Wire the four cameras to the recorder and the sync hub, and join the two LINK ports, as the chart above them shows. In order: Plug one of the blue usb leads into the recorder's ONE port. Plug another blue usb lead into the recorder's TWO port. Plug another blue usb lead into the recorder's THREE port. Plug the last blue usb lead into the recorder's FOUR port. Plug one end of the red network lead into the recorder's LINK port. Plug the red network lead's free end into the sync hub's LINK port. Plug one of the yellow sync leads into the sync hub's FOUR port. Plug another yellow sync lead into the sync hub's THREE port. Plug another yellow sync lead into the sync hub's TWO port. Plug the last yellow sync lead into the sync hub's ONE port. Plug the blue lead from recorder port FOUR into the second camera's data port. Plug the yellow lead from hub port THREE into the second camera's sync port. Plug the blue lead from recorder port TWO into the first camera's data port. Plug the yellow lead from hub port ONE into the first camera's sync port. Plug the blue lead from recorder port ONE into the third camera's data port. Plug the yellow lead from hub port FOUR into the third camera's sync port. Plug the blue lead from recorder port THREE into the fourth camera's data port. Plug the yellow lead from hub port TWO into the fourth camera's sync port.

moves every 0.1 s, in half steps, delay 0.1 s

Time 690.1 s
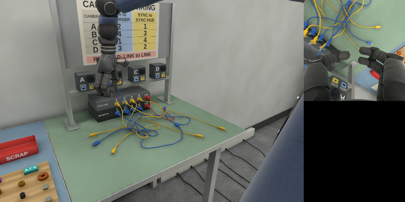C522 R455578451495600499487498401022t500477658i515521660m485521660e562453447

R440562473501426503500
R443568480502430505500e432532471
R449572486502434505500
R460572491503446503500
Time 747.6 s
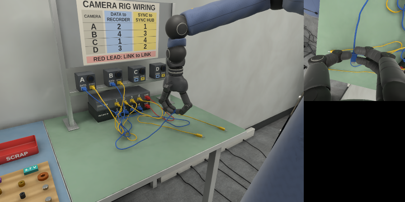C522 R528592455504600505414501551007t500482659i515508660m485515660e624469466

R446434550498430499500e460424482
R445442554501428498500t500517490m500486493e458448485
R442450559500428500500e461466489
R439458562498430499500e454472490
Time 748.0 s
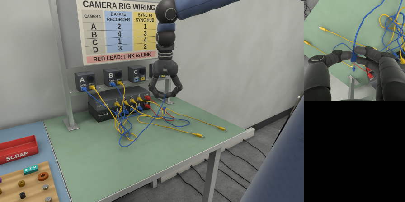C522 R516580468502600505400502499007t500482659i515508661m485515660e615456462

R437464566500432500500e446478488
R436472568501438498500e440484488
R439480567501446498500e437492489
R441488566502460501500e439508494
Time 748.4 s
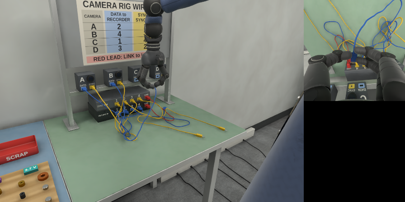C522 R502574483501600504411503454007t500482659i515508661m485515660e602451460

R448498562502474501500e444524498
R459506552
R469510539
R484506521504500502500
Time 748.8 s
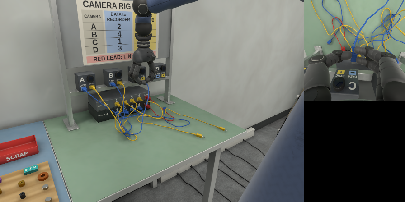C522 R493575495501600503417503444007t500482659i515508661m485515660e591455459

hold
hold
hold
hold
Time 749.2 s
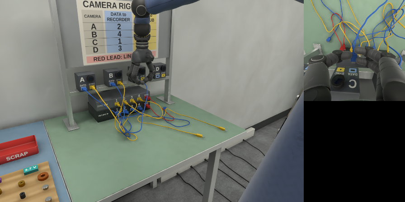C522 R492575496500600505417503444007t500482659i515508661m485515660e591455459

hold
hold
hold
R495492506498502504500
R488488517497502507500
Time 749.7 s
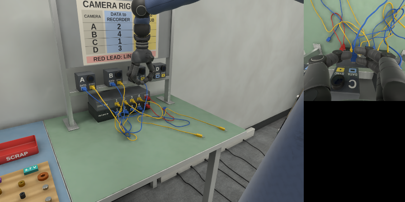C522 R492575496499600504417502445007t500482659i515508661m485515660e591456459

R487490518
R486496516499502502500
R488498512
R491498509
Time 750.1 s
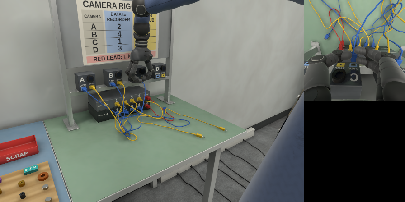C522 R489575501497600503416499446007t500482659i515508661m485515660e590457459

R495500506
R496502505
R497500503
R495500502
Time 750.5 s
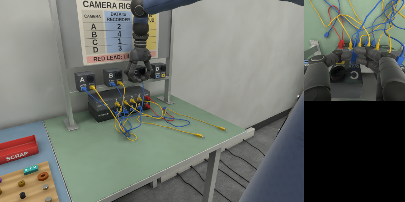C522 R488575502497600503416499446007t500482659i515509661m485515660e588458459

R494498504
R495498506
hold
hold
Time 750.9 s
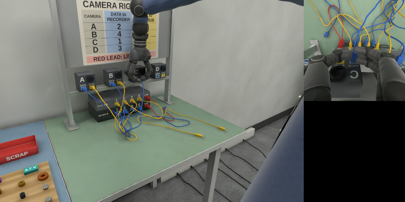C522 R488575502497600503416499446007t500482659i515509661m485515660e588458459

hold
R495498506
R491498509
R491498511
R491498511
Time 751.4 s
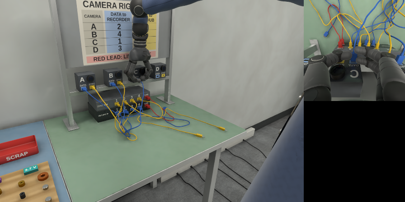C522 R487575503497600503416499446007t500482659i515509661m485515660e586459459

hold
hold
R497498501
R502498496
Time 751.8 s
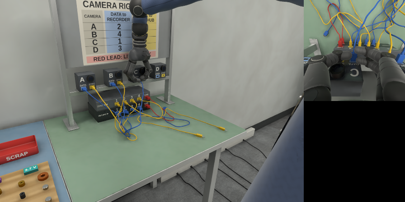C522 R487575504497600503416499445007t500482659i515509661m485515660e586459459

R502498495
hold
hold
Rt500515491i500488492m500487494
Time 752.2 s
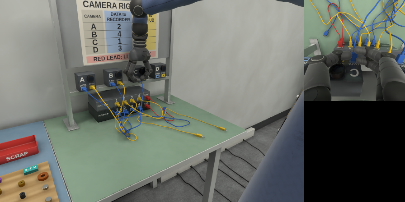C522 R487575504496600503416499445007t500482659i515509661m485515660e587458459

Rt500506496i500499496m500496497
Rt500495500i500511498m500505499
Rt500492500i500511499m500509500
Rt500491501i500514501m500509501
Rt500495500m500506501
